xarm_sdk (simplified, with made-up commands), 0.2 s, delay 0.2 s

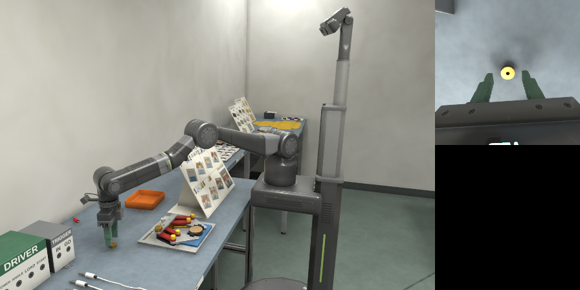R 569 572 38, -1 -1 -100, 27 -96 0, 50. Base. Camera -125 1458 644, 31 -92 -24, -95 -32 0
arm.set_servo_cartesian([568.7, 572.2, 37.7, 179.8, 0.5, 15.9])
arm.set_gripper_position(386)
base.move(0.0, 0.0, 0.0)

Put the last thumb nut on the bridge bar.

arm.set_servo_cartesian([568.5, 571.8, 15.4, 179.7, 0.5, 17.3])
base.move(-0.1, 0.1, 0.0)
